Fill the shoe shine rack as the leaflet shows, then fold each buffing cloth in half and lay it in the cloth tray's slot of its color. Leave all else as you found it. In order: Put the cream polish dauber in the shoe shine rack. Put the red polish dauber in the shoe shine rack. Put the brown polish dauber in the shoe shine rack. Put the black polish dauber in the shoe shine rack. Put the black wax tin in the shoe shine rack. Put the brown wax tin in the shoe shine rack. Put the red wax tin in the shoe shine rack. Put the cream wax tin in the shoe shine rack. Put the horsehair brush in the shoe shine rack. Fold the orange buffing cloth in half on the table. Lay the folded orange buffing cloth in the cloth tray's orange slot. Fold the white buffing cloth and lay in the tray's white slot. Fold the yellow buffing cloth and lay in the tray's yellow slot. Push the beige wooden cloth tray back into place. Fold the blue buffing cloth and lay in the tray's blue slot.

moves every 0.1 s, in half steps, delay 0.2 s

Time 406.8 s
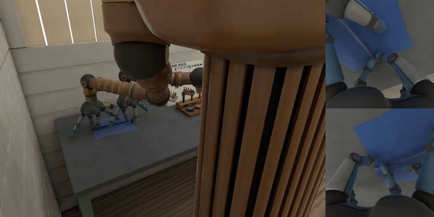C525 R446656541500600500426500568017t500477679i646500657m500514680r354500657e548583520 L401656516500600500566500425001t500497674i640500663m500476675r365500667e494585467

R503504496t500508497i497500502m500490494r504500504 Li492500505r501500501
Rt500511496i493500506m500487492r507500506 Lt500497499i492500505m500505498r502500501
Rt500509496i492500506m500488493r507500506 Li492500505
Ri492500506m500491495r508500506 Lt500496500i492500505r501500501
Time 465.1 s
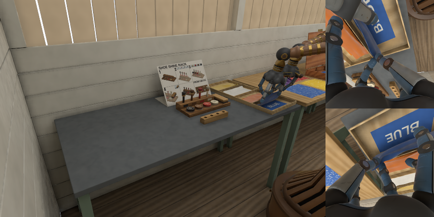C525 R715634618491599514418485554000t500489682i615500677m500507683r384500677e814529639 L676635588491599514577516438001t500495677i620500676m500475676r384500677e771532535

R507510484 L507510484
R507510484496500497500e495500498 L508510486496500497500
R507512484496500497500e496500500 L508510486
R508512486496500497500 L507512487496500497500
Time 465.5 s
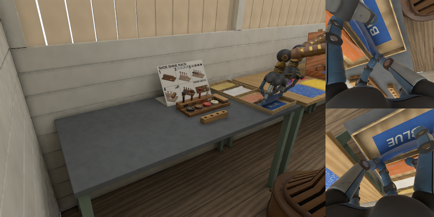C525 R717636615492599512417487555000t500489682i615500677m500507683r384500677e814530638 L678638585493599512577513438001t500495677i620500676m500475676r384500677e771532535

R508512486496500497500 L508512486496500497500
R508510489 L507512484496500497500
R507512487496500497500 L507512484496500497500
R507512487 L507512487
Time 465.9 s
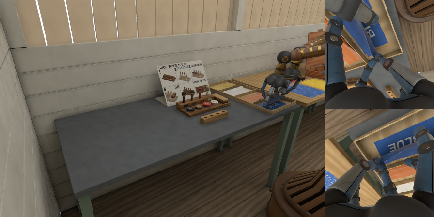C525 R719640612494599509417490555000t500489682i615500677m500507683r384500677e814531637 L680641582495600509577509437001t500495677i620500676m500475676r384500677e771532534

R506512485496500497500 L507512487496500497500
R507512484496500497500 L507512487
R508512486496500497500 L507512487496500497500
R507514487 L506514485496500497500
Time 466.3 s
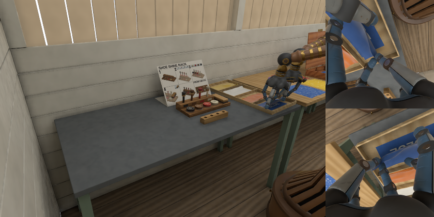C525 R720643610496600506417493555000t500489682i615500677m500507683r384500677e814532636 L682644580496600506578507437001t500495677i620500676m500475676r384500677e771532534

R506514485496500497500 L506514485
R506512485 L506512485497500499500
R505508488 L507510487e499496507
R506506490 L506508490e500490516
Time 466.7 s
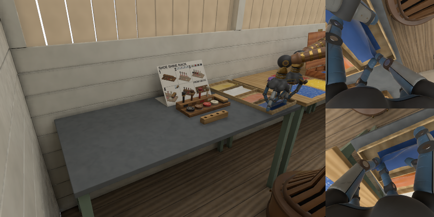C525 R722646607497600503417496556000t500489682i615500677m500507683r384500677e814534635 L683647577498600504578504437001t500495677i620500676m500475676r384500677e770533534

R505504493 L503504494e501486522
R502504495 L502502495e499486523
Le499492514
hold
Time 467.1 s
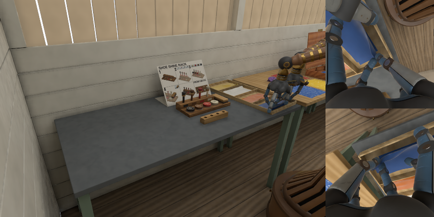C525 R723647606497600503417496556000t500489682i615500677m500507683r384500677e814534634 L684649576498600503578504437001t500495677i620500676m500475676r384500677e771530537

hold
R500498496t500516491i501500499 L502498495i500500499
R502498495t500507494i508500496m500490494r492500496 L503500494t500505502i507500496m500504498r492500496
R503498494t500491497i517500491m500510498r480500488 L504500491t500524505i518500488m500497501r483500491
